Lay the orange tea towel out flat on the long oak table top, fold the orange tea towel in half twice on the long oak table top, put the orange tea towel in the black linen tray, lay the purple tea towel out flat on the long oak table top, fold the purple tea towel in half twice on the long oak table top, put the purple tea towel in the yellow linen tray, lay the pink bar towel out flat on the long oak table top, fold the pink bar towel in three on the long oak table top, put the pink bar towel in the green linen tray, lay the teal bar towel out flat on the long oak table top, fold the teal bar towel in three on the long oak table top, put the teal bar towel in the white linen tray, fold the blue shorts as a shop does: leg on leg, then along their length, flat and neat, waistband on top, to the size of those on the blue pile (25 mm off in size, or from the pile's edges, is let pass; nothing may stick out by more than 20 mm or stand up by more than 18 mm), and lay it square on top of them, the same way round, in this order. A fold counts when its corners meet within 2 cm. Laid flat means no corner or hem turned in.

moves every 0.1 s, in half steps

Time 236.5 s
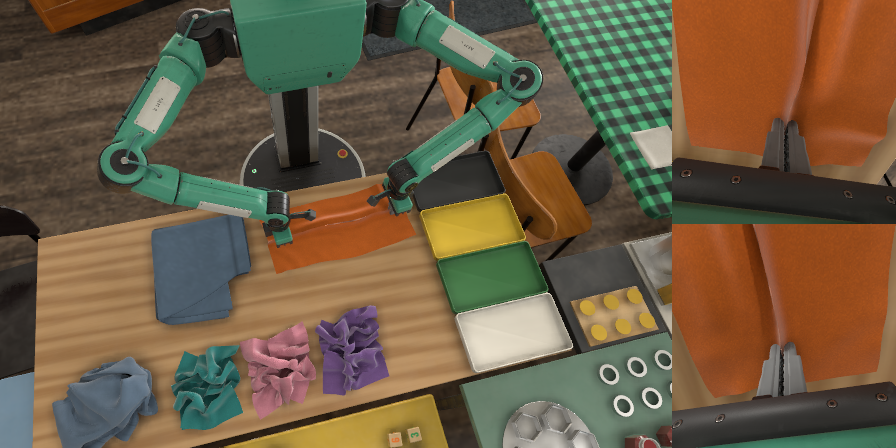C566 R471825376499600500531500405002e389727381 L557825401500600500468500595002e627727445

R498502502500502498504 L498500502500500500504
hold
R500502502500500500500
hold
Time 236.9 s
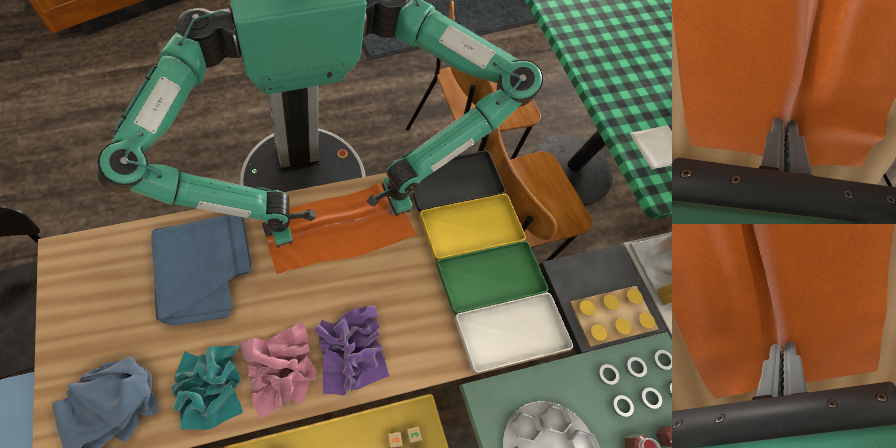C566 R471825376500600500530500405002e389727381 L557825401500600500468500595002e627727445

hold
hold
R497486508 L498484504500502500500
R495470512500502500500 L497468508
R495460514500504500500 L497460510500502500500
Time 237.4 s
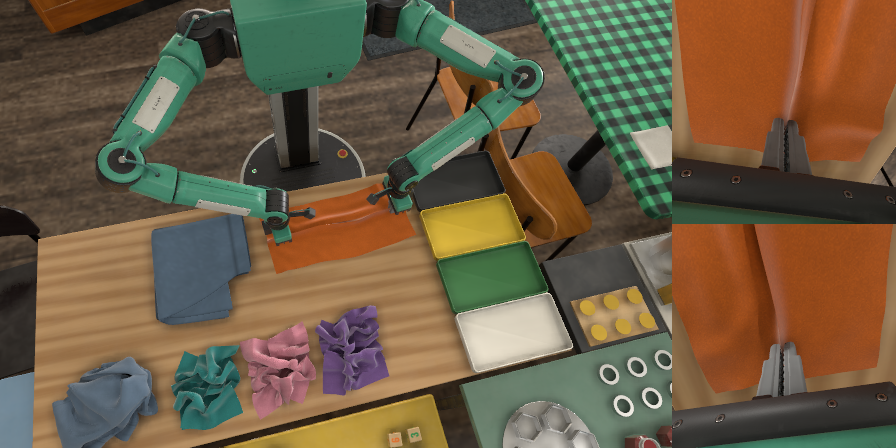C566 R471822377500600500530500404002e388725382 L556822401500600500469500595002e627725446

R492458515500504500500 L495458510500504500500
R492458515 L495458508
R492458515500504500500 L495458510500504500500e502474504
R492458521 L495458514
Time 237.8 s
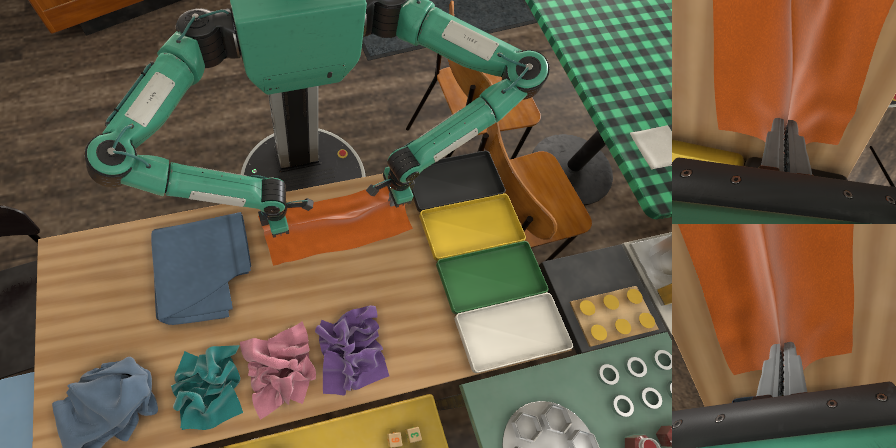C566 R470813380500600500527500404002e384721383 L556813403500600500471500596002e628721448

R489456527500502500500 L494456520500504500500
R487454531502502500500e485472509 L494454523
R487454531502502500500 L491456525500504500500
R489456531500502500500 L492456523500504500500
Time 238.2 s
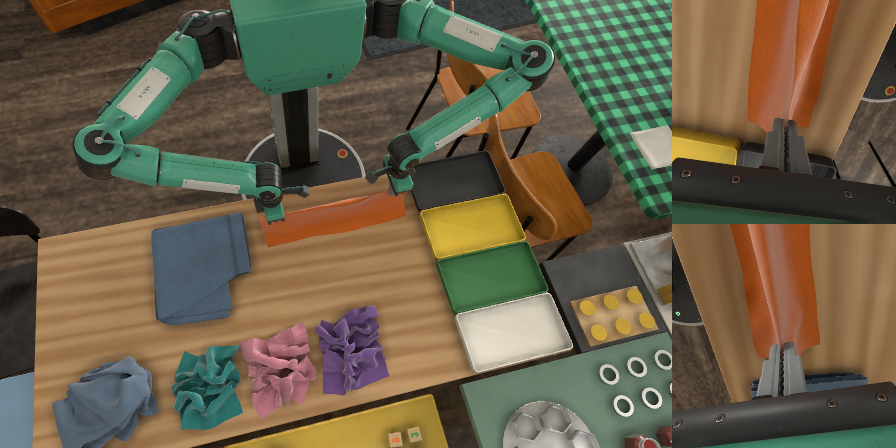C566 R467803386500600500525500403002e380716385 L554803408500600499474501596002e630716451

R487456529500502500500 L490456523500504500500
R487454527500504500500 L489454525
R489458527 L491458525500504500500
R492474517 L494474516
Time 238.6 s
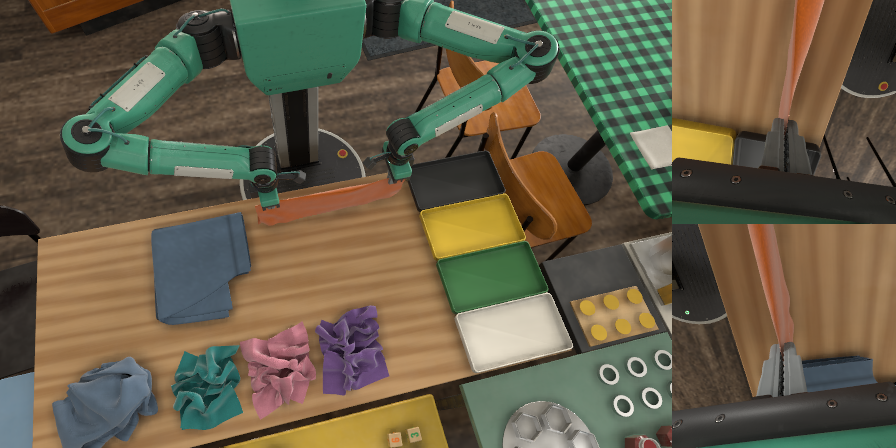C566 R465794392500600500523500403002e376712388 L552794412500600499476501597002e631712454

hold
L500500502
R500500502
L500498502
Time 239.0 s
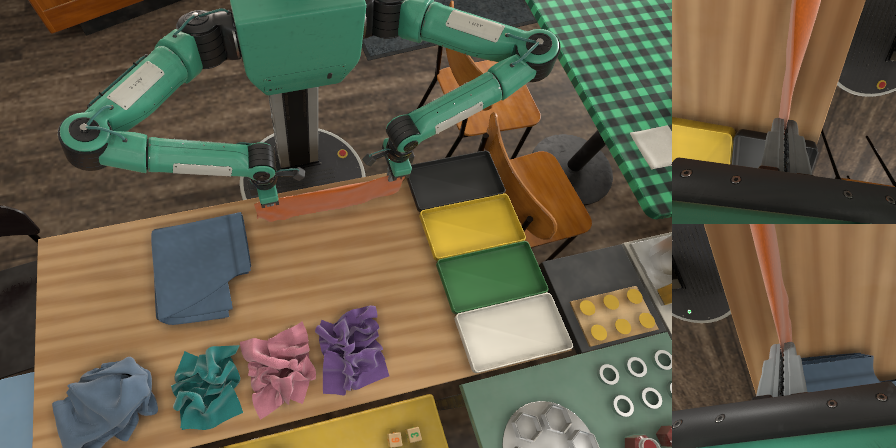C566 R465793392500600500523500403002e375711388 L552793413500600499477501597002e632711454

hold
hold
hold
hold
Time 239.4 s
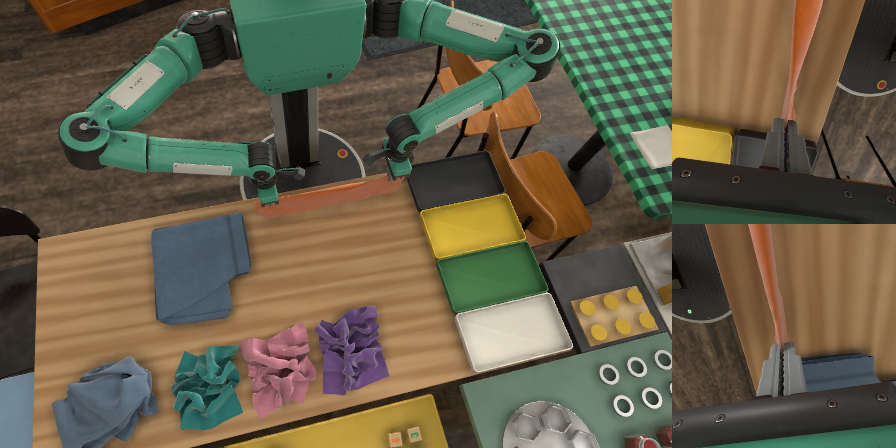C566 R465793393500600500524500403002e375711388 L552793413500600499477501597002e631711454

hold
hold
hold
hold
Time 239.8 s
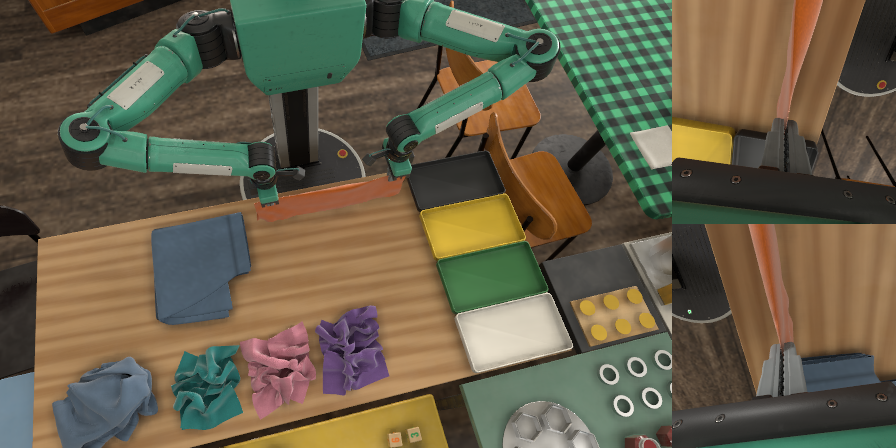C566 R465793393500600500523500403002e375711388 L552793413500600499477501597002e631711454

hold
hold
hold
hold
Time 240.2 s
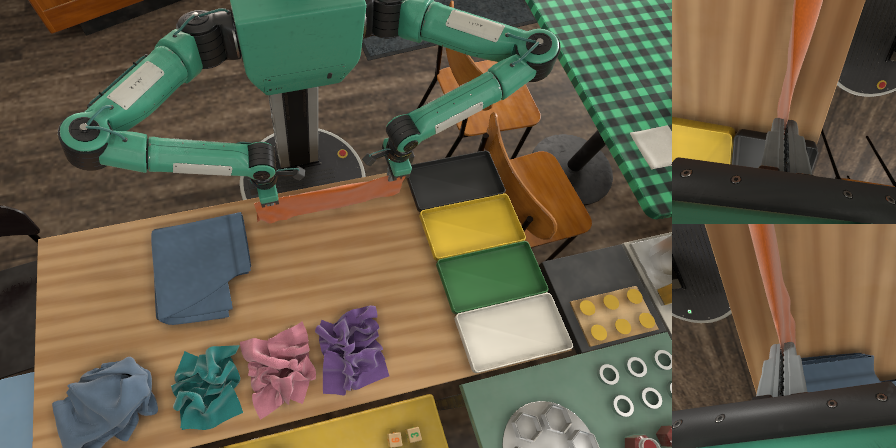C566 R465793393500600500524500403002e375711388 L552793413500600499477501597002e631711454

hold
hold
hold
hold
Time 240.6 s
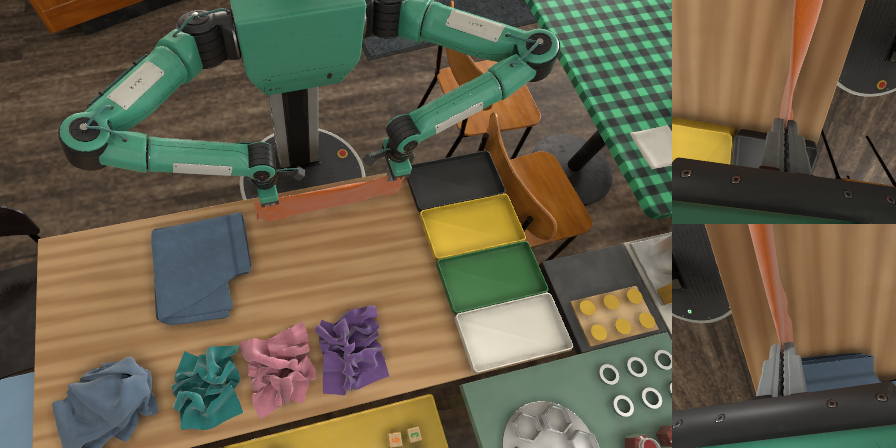C566 R465793393500600500524500403002e375711388 L552793413500600499477501597002e631711454

hold
hold
hold
hold
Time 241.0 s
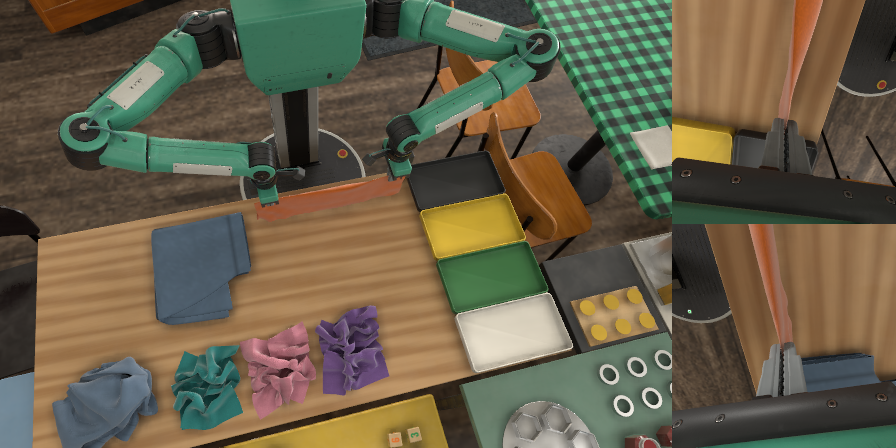C566 R465793393500600500524500403002e375711388 L552793413500600499477501597002e631711454

hold
hold
hold
hold
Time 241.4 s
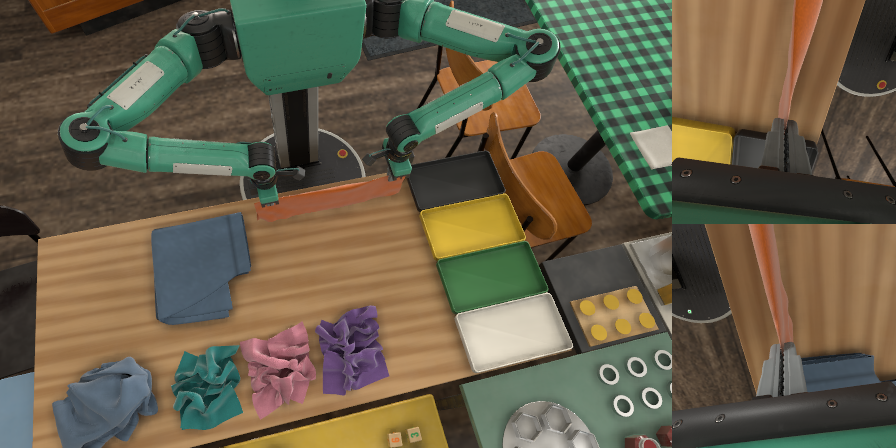C566 R465793393500600500524500403002e375711388 L552793413500600499477501597002e631711454

hold
hold
hold
hold
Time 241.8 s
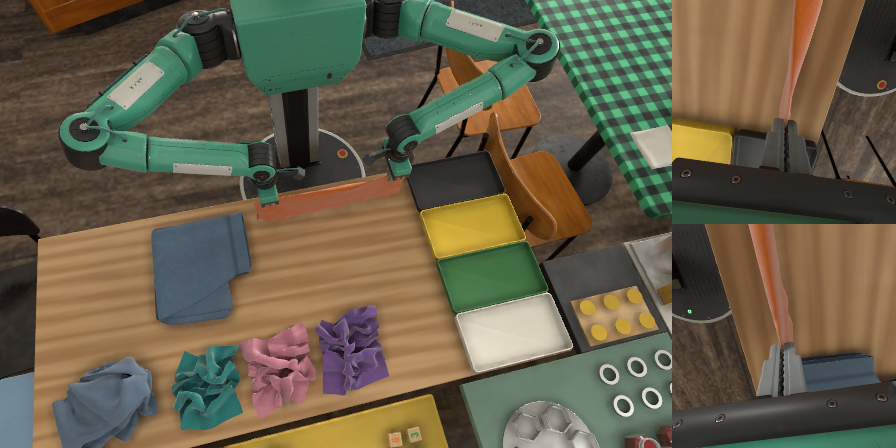C566 R465793393500600500524500403002e375711388 L552793413500600499477501597002e631711454

R503506488508500503500 L503506490508500501500
R507514475516500504500 L506514477516500504500
R509520469518500504500 L507518469518500504500e486506475
R507522467518500504500 L507520467518500504500e485508472
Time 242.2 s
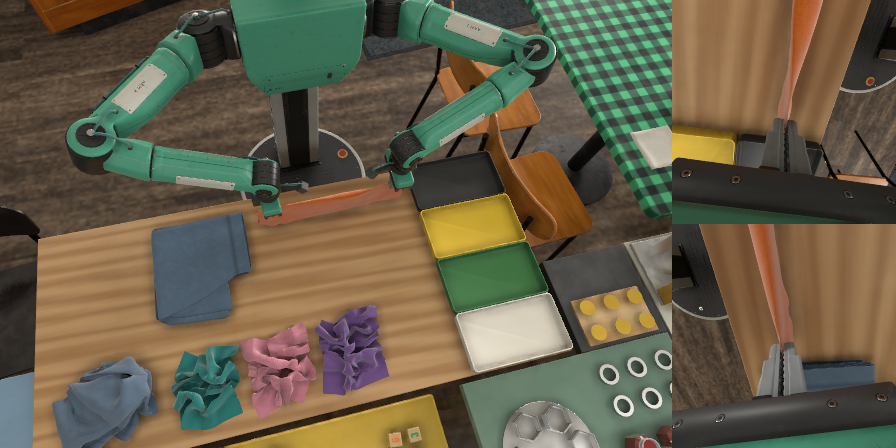C566 R466797387498599511523511403002e378713387 L553797408497599510477490597002e630713451

R507522467520500506500 L507522467520500504500e481514468
R509522467522500506500 L507524467522500506500
R511524467522500504500 L508526465522500506500
R509526469522500504500 L507526467522500506500
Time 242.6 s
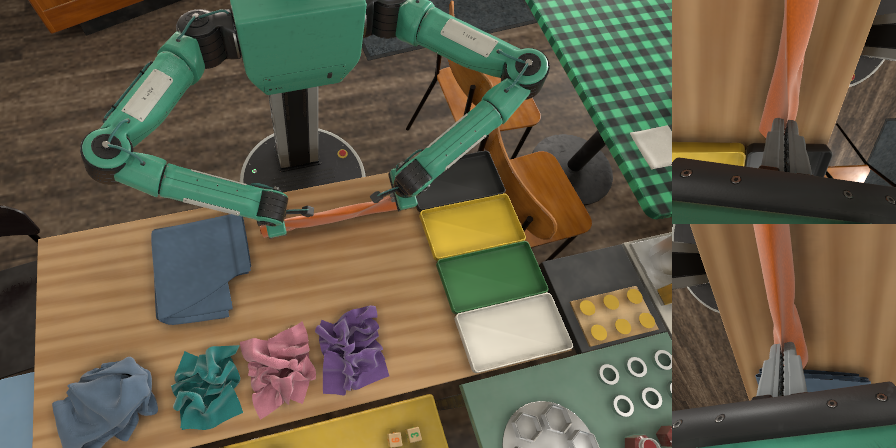C566 R468802379494596527523528407002e384718383 L555802400493596526477473594002e625716444

R505524472520500506500 L507524471520500504500
R505522474518500506500 L507522475518500504500
R504520476516500504500 L506520477518500504500
R507520475516500504500 L506520477518500504500
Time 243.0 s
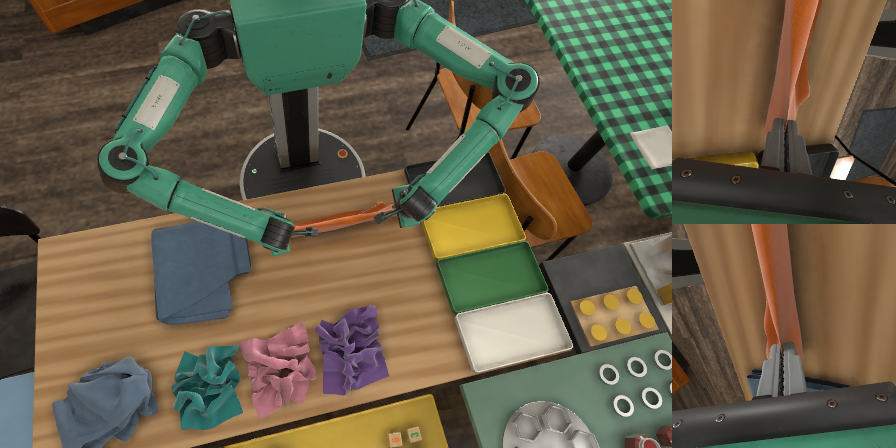C566 R469807373490591540521541411002e391723380 L557807394490591540479459589002e620722438

R507522475518500504500 L505520474516500504500
R507524475518500506500 L507520475518500504500
R505524474520500506500 L507524473520500504500
R505524470522500506500 L507526471522500506500
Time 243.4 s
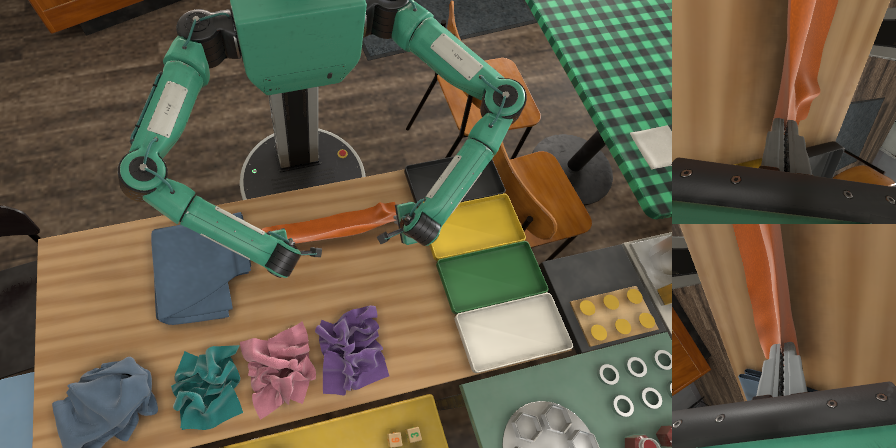C566 R471813367487584553520555419002e400730378 L558813387487584552480446582002e614728431

R507526469522500506500 L509526469522500506500
R507526469520500506500 L509524469520500504500
R507522473516500504500 L509520473516500504500
R506516477514500503500 L506516477514502503500
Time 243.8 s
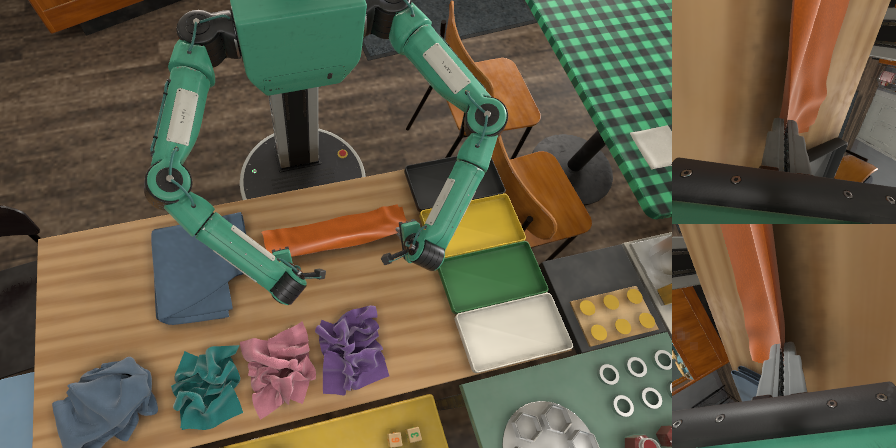C566 R472818360485575565517566427002e411737377 L560818380484575564482434573002e604736424

R506516478512500503500 L506514478512502501500
R506516480510500503500 L506516480510500501500
R503510490 L503510488
hold
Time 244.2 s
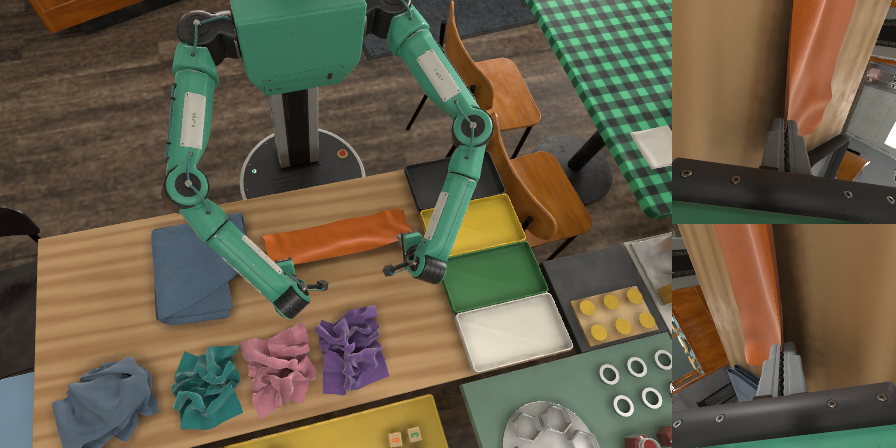C566 R474821357483570569516571431002e420742377 L561821377483571568483430569002e597741420

hold
L500496502500500500500
L500498502
hold
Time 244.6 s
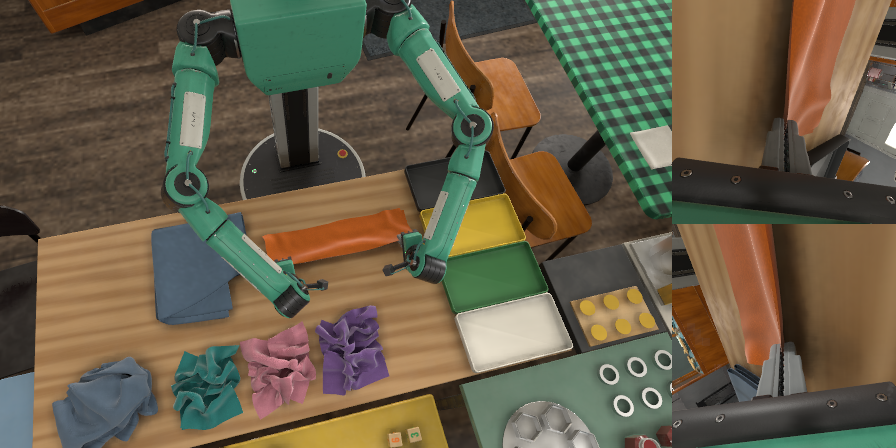C566 R473821357483571569516571431002e420742377 L561820377483571568483430569002e597741420

hold
R500498502
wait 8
R498498502500500500514 L500498502500500500514
hold
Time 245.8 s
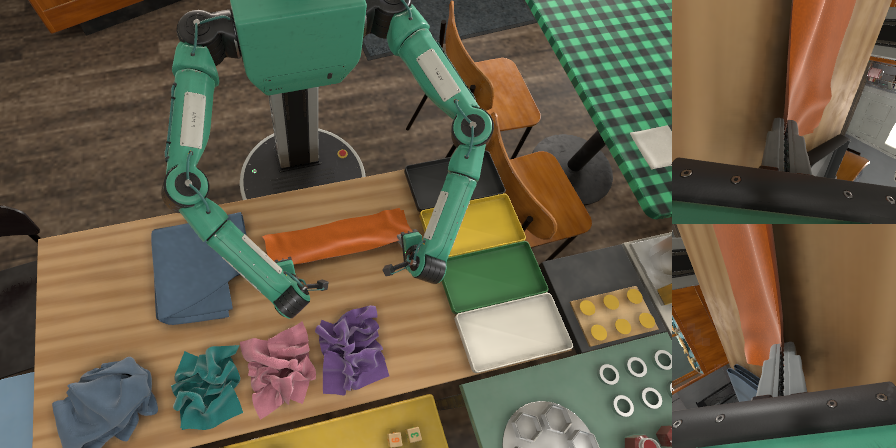C566 R474821357483571569516571431008e420742377 L561820377483571568483430569010e597741420

hold
hold
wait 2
R503496492 L501496492
R504492482 L504494482
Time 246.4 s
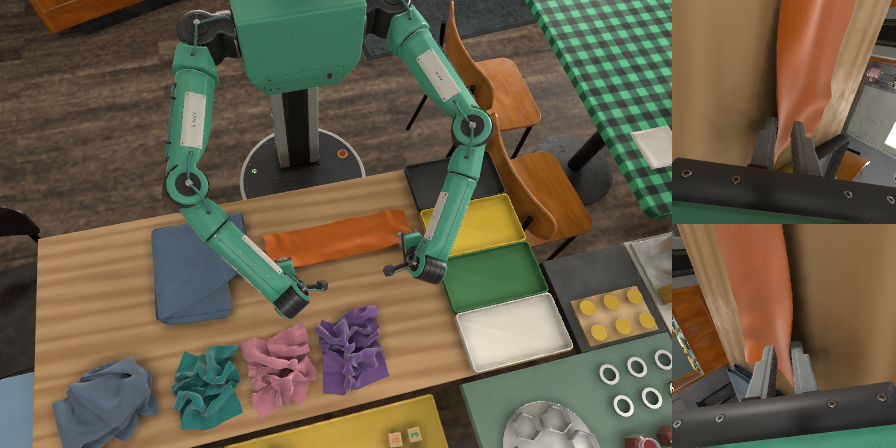C566 R474821356483571569516571431016e421743377 L561820376483571568483430569016e596741420

R504492478 L504494478
R504494478 L506494480
R504494478 L506494480
R506494480 L506494480
